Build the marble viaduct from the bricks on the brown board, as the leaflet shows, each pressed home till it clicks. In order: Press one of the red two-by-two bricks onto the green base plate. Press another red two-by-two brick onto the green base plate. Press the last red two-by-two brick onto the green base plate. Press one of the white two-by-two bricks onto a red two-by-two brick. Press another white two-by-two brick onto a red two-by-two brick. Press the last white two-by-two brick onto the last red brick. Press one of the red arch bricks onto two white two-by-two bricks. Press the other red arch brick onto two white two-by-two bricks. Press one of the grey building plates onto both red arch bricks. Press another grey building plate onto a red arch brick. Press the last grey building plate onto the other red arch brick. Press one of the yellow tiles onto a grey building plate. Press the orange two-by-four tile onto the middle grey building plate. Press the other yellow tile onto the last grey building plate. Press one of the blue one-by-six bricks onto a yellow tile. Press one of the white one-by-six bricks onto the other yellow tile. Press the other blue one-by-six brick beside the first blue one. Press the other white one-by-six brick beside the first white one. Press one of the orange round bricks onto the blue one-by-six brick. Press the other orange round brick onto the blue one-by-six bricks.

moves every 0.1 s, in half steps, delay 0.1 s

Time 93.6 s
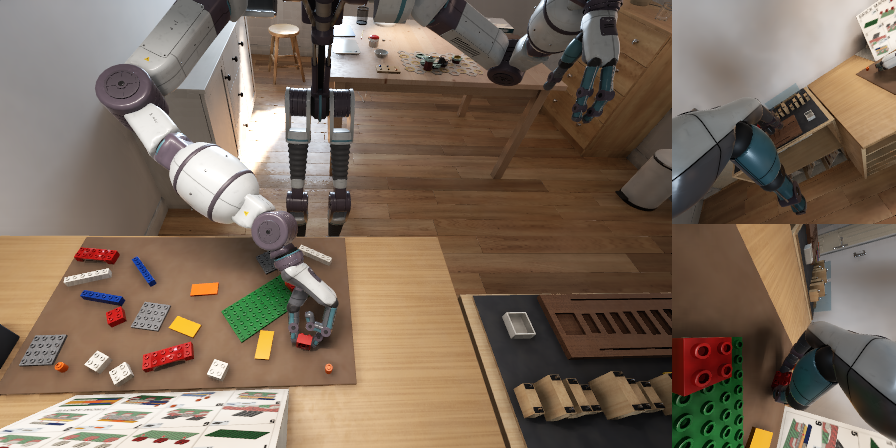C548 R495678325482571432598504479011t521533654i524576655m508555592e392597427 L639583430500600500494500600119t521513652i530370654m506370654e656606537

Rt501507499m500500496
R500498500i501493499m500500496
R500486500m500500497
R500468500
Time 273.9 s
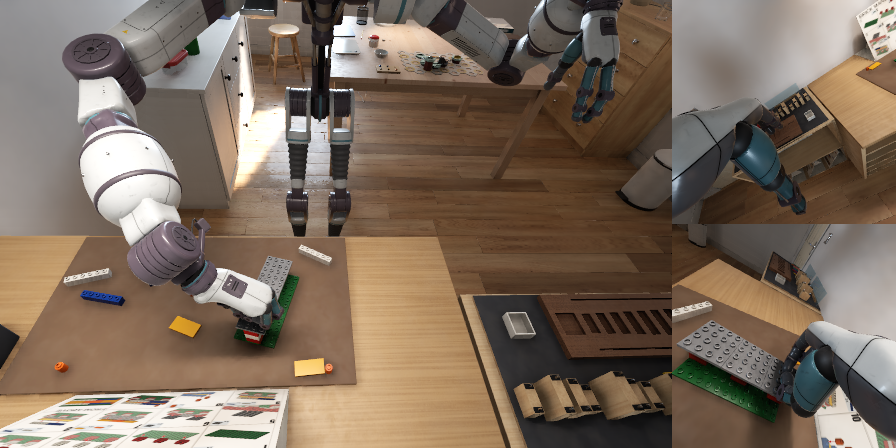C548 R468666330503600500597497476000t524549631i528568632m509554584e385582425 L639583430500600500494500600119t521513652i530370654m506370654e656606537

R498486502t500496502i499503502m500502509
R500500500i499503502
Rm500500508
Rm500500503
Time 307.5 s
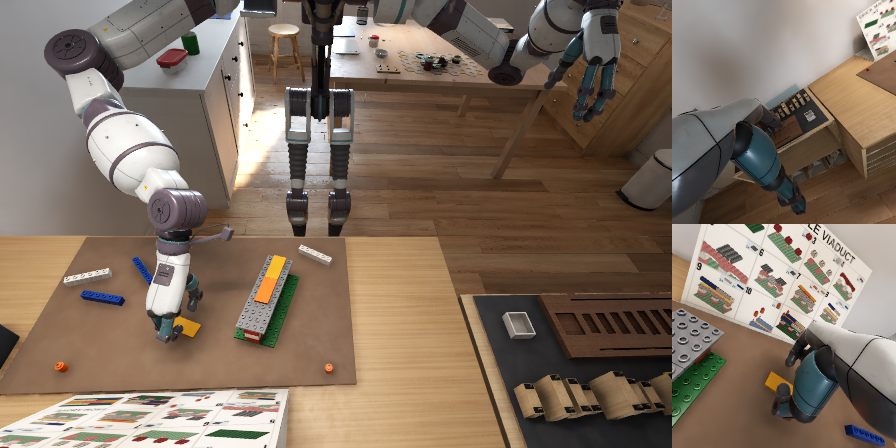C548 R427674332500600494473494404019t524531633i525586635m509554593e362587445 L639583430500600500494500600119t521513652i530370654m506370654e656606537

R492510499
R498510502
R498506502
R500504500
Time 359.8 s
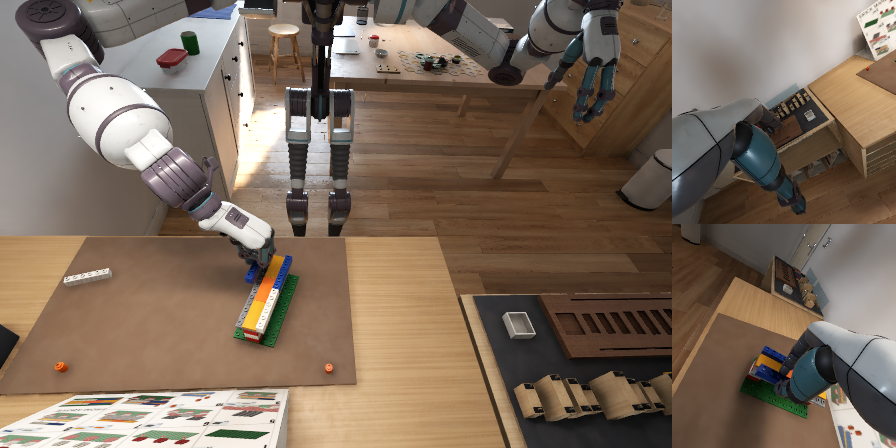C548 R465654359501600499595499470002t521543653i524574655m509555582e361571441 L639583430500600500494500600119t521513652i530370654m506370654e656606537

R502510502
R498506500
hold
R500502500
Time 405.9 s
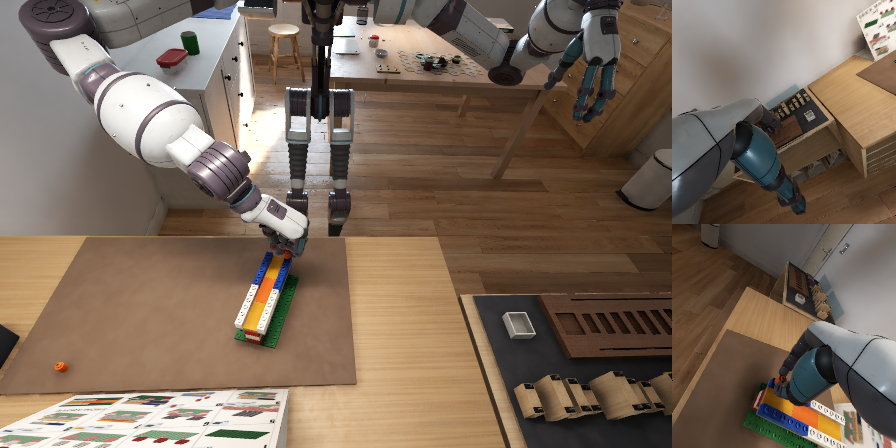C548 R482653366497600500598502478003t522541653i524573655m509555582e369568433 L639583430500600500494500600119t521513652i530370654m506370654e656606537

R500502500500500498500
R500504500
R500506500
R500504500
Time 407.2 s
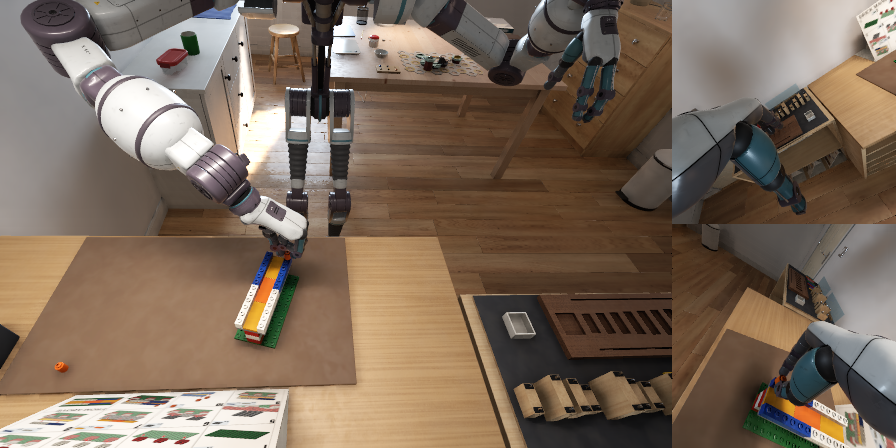C548 R482654366499600499598500479003t522541653i524573655m509555582e368569433 L639583430500600500494500600119t521513652i530370654m506370654e656606537

hold
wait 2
Rt501506499i500496499
hold
hold
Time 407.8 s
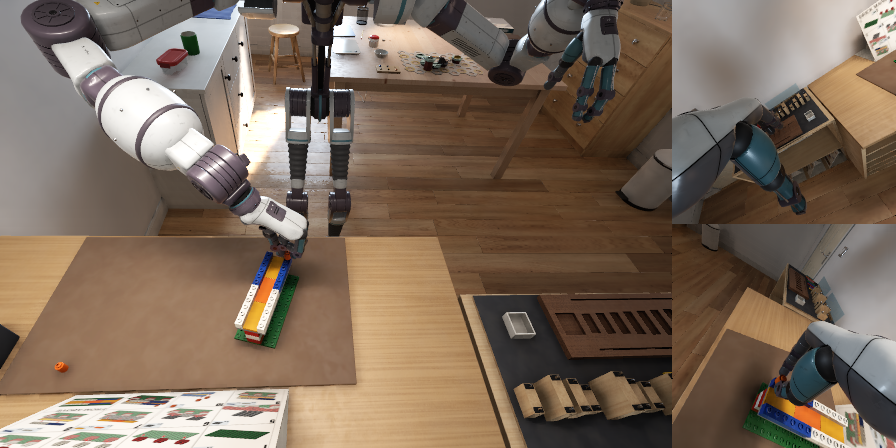C548 R482654366499600499598500479003t522541653i524573655m509555582e368569433 L639583430500600500494500600119t521513652i530370654m506370654e656606537

R500506500
R500508500
hold
hold
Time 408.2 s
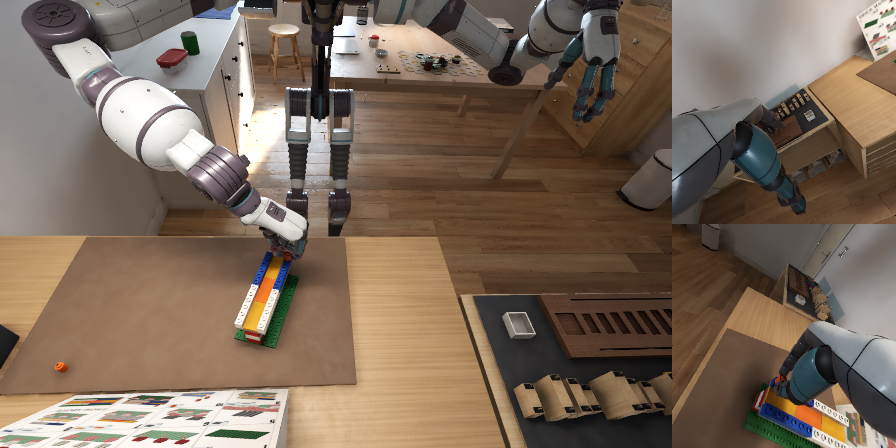C548 R482655366499600499598500479002t522541653i524573655m509555582e369569433 L639583430500600500494500600119t521513652i530370654m506370654e656606537

hold
hold
hold
R500504500
R500506500
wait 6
R500502500
R500500500
R500498500
hold
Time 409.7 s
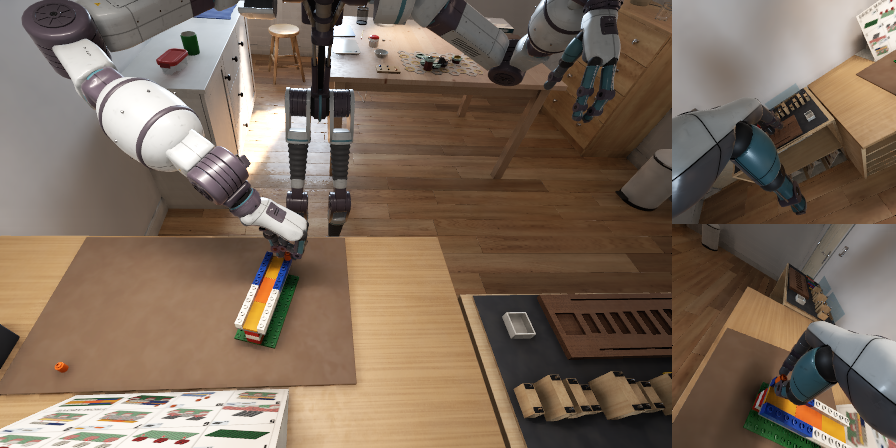C548 R482655366499600499598500479002t522541653i524573655m509555582e369570433 L639583430500600500494500600119t521513652i530370654m506370654e656606537

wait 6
R500502500
hold
R500502500
hold
hold
hold
R500500500t501504499i501497499
R500498500t500501500i500499500
R500496500t500499500i500501500
R500492500
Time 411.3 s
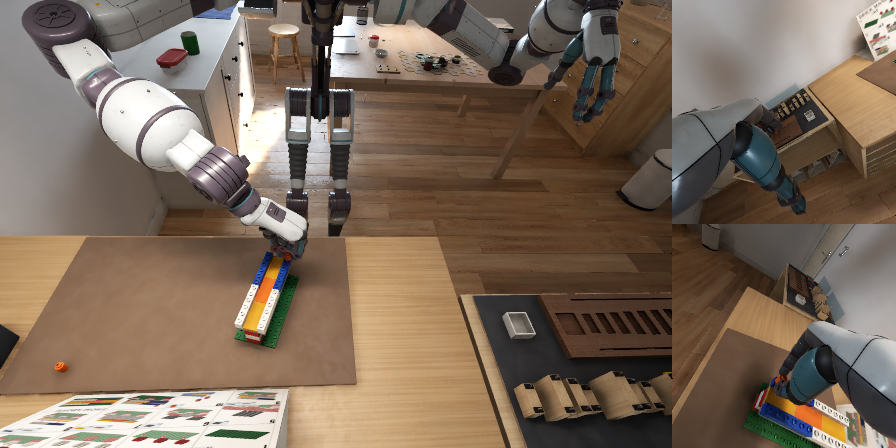C548 R482655366499600499598500479003t522541654i524574655m509555582e368570433 L639583430500600500494500600119t521513652i530370654m506370654e656606537

R500484498t500499500i500501500
R500474500t500499500
R500470500t500497500i499503500
R500472500i499504500m500499504e498482500
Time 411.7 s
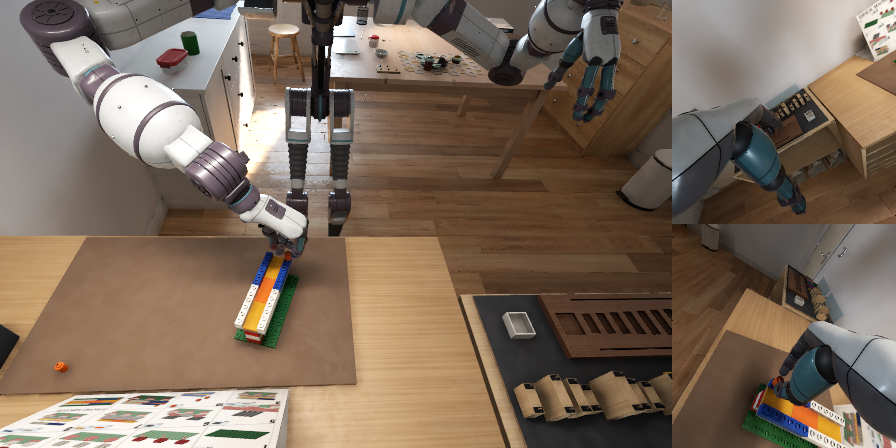C548 R482652366499600499598500479005t521540654i524575656m509555582e368568433 L639583430500600500494500600119t521513652i530370654m506370654e656606537

R500484500m500498505e500484498
R500494500i500502499m500498505e500494500
Ri500500499m500499505
Rm500500503
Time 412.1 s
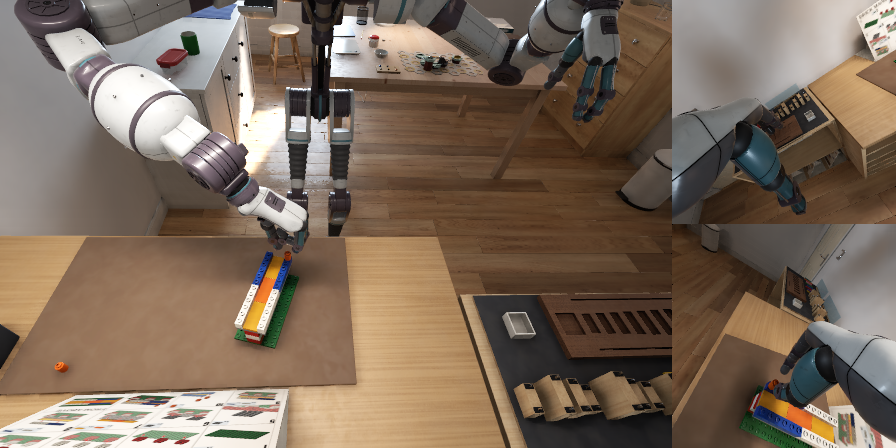C548 R482648366499600499598500479008t521537654i523578655m509553587e368566433 L639583430500600500494500600119t521513652i530370654m506370654e656606537

Rm500500503
Rm500501502
R506500499t500504499i500497500m500501503
R514500496i500498500
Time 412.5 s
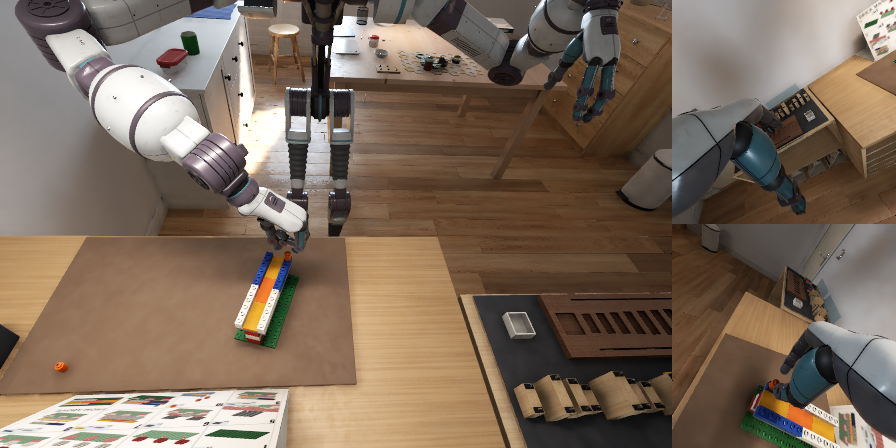C548 R482648366499600499598500479008t521537654i523578655m509553591e368566433 L639583430500600500494500600119t521513652i530370654m506370654e656606537

R520500495502500500500t501511497i501491498m500501499
R522500497t500502500i500499500m500501501
R516500498t500502499i500496499m499500500
R508498499t500507498i501491497m500500497
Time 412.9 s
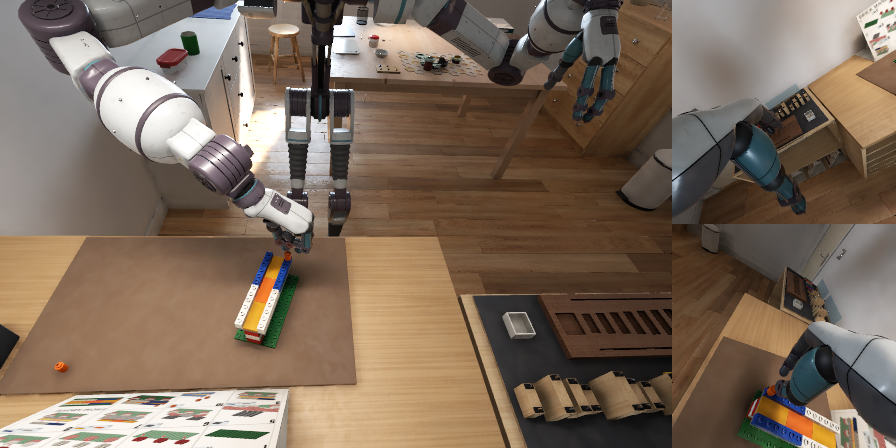C548 R485648365500600500598500479000t522544652i524573654m509554591e370567431 L639583430500600500494500600119t521513652i530370654m506370654e656606537

R504498499t500497501i500502501m500500501
Rt500502500i500499500m500500499
Rt500494502i499507502m500500503
Rt500497501
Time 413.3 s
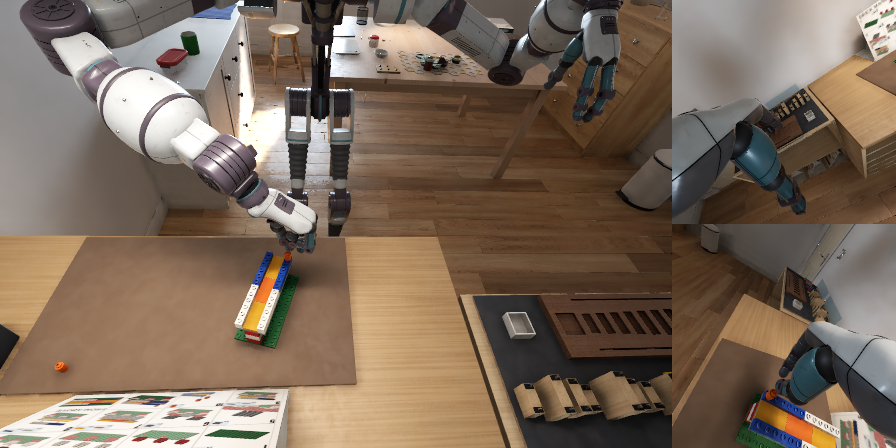C548 R487648365499600500598500479000t522546652i525570654m509554591e371567431 L639583430500600500494500600119t521513652i530370654m506370654e656606537

hold
hold
hold
R500502500
R500506500502498500500
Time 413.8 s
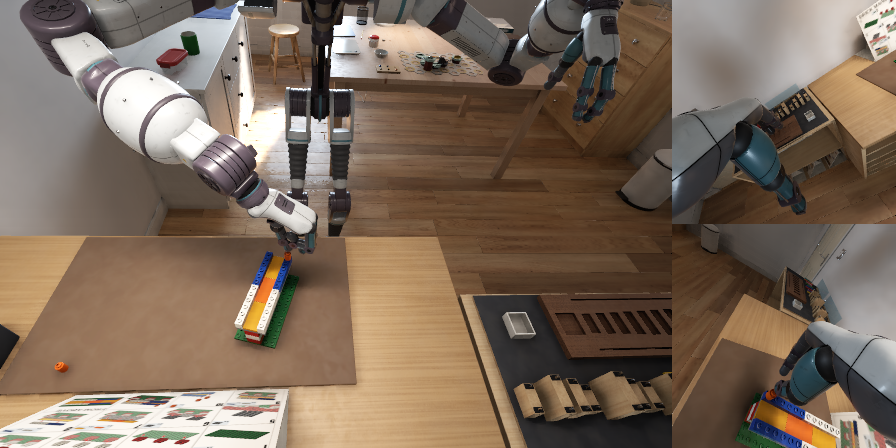C548 R487648365500600500598500479002t522542653i524575655m509554593e371567431 L639583430500600500494500600119t521513652i530370654m506370654e656606537

R500508500
R500508500500500500500
R500506500
R500506500
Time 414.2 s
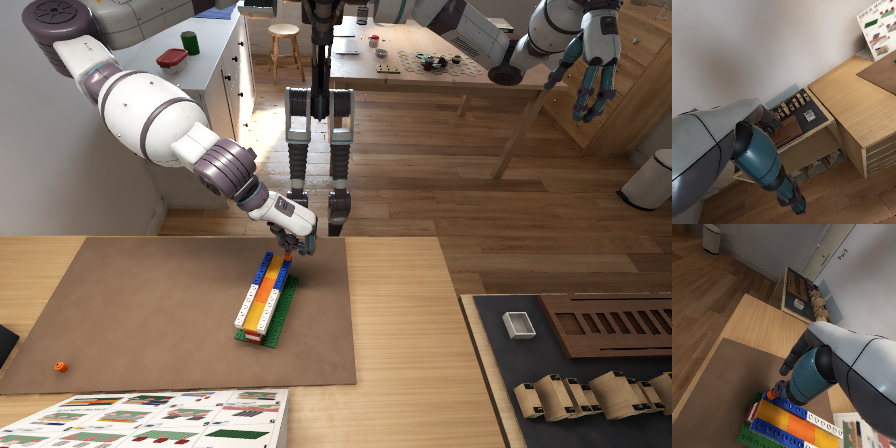C548 R487650365500600501598500479002t522542653i524575655m509554593e371568431 L639583430500600500494500600119t521513652i530370654m506370654e656606537

R500506500
R500504500
R500506500
hold
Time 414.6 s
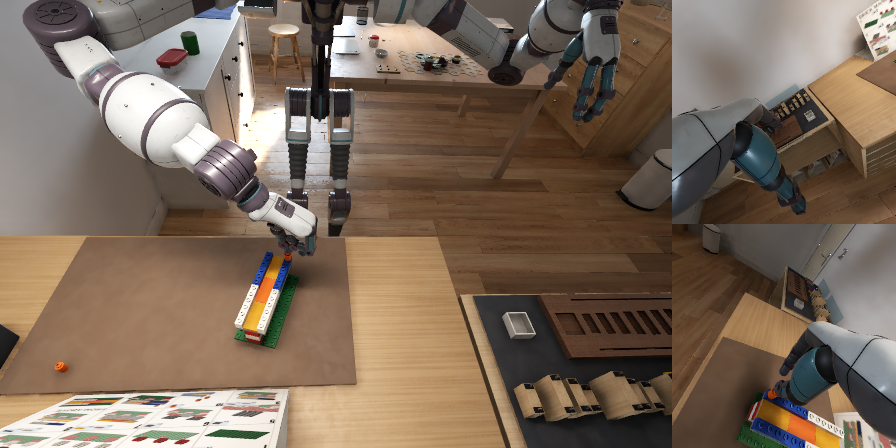C548 R487650365500600500598500479002t522542653i524575655m509554593e371568431 L639583430500600500494500600119t521513652i530370654m506370654e656606537

Rt499500500
hold
hold
R500502500
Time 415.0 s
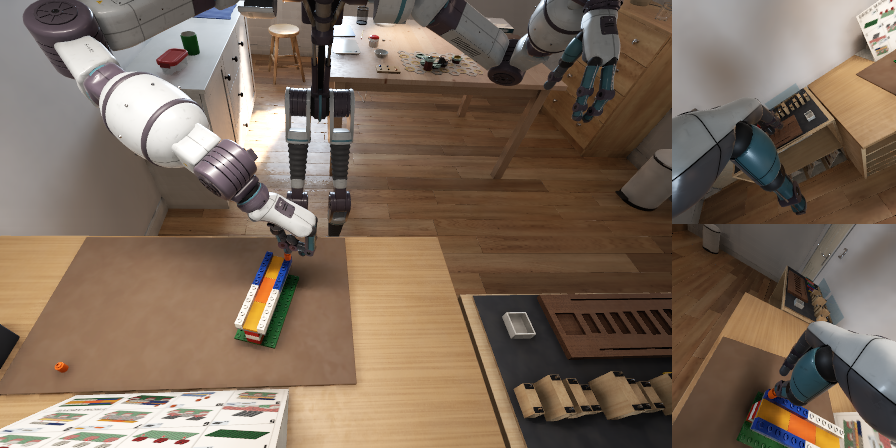C548 R487650365499600500598501479002t521542653i524575655m509554593e372568431 L639583430500600500494500600119t521513652i530370654m506370654e656606537

R500498500
R500494498
R500490498
R500486500
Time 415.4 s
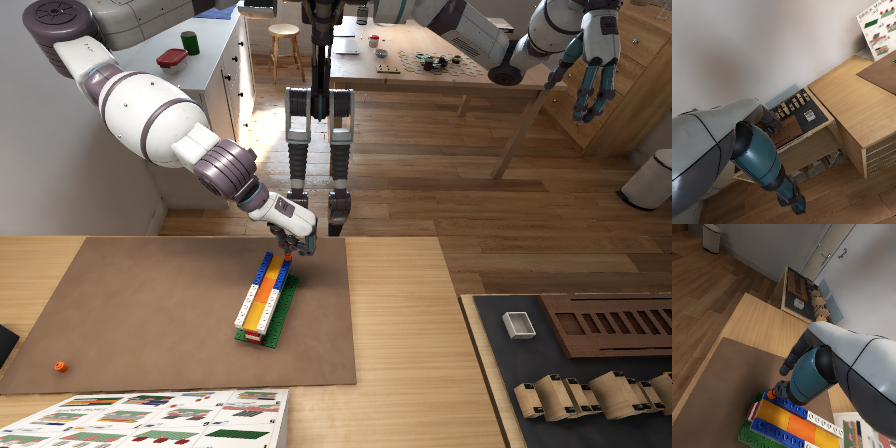C548 R487650365499600501598501479002t521542653i524575655m509554593e371568431 L639583430500600500494500600119t521513652i530370654m506370654e656606537

R500486500e496488501
R500490500e498490498
Re498496500
hold
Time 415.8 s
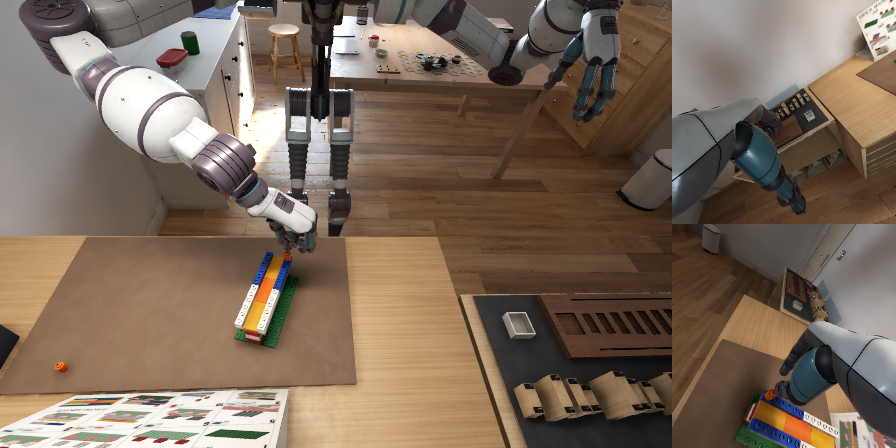C548 R487647365500600500598500479002t521542653i524575655m509554593e371566431 L639583430500600500494500600119t521513652i530370654m506370654e656606537

hold
R485496494500504500500t500497500i499503500
R470490486500508500500t500496500i499504500
R444492471500514498500
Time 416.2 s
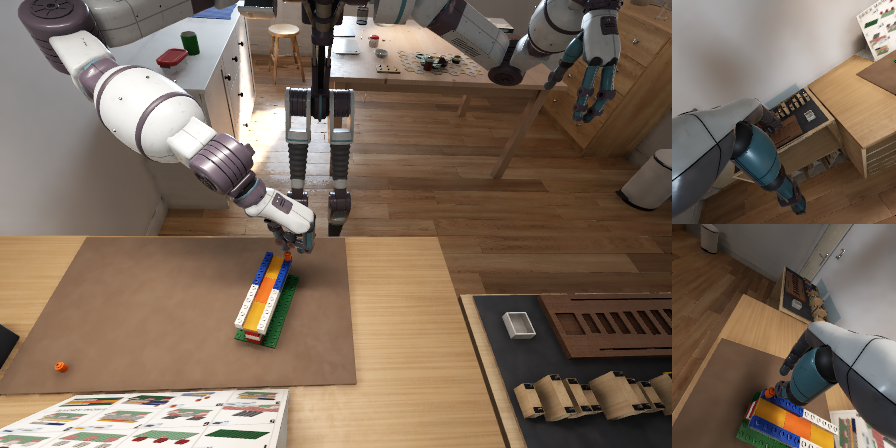C548 R486647365500600500598500478003t521541653i524575655m509554593e370566431 L639583430500600500494500600119t521513652i530370654m506370654e656606537

R422504462500520500500e465494529
R408514456500524500500e464494531
R405516454500524500500e468498530
R403520454500526500500e470502530
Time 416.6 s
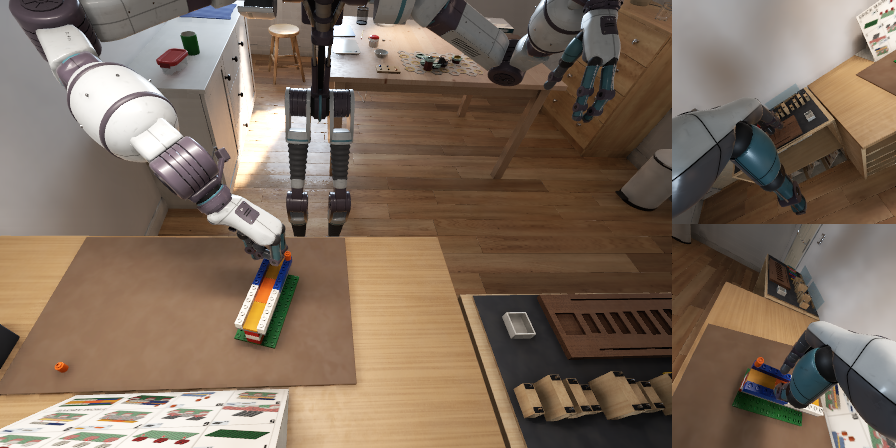C548 R468647356500600500593500463008t521538653i523578655m509554593e364565436 L639583430500600500494500600119t521513652i530370654m506370654e656606537

R405520454500526500500e473502528
R403522454500526500500e477504525
R403520452498524500500e480504521
R403520452498524502500e482502518
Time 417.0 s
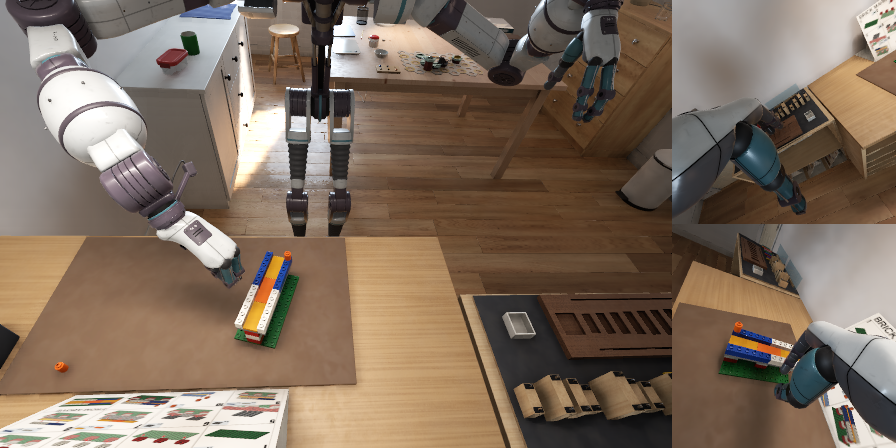C548 R447652346501600501584500446008t521538653i523578655m509554593e358566442 L639583430500600500494500600119t521513652i530370654m506370654e656606537

R406522456498526502500e486504516
R405518454498526500500e488504516
R403518454498524500500e491504511
R406522456500524502500
